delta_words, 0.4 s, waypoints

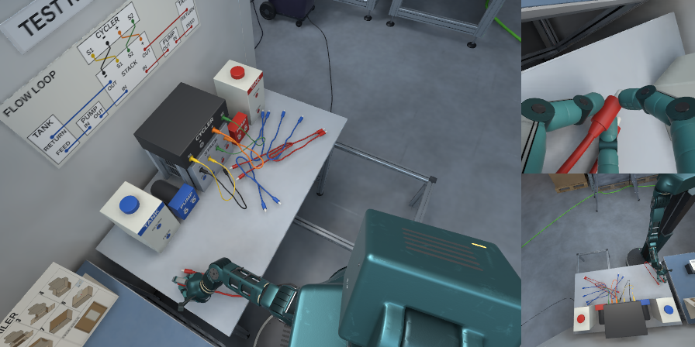R -370 1189 235, -77 59 25, -1 -40 92, 14, tips 0 -13 150, 17 10 151, -11 7 150. Base. Camera 2055, -6 86 50, 100 6 0

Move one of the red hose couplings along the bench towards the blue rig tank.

R left 60 down 2 away 15 cw 10 close 14t499517490i478487486m519484485 B500500500
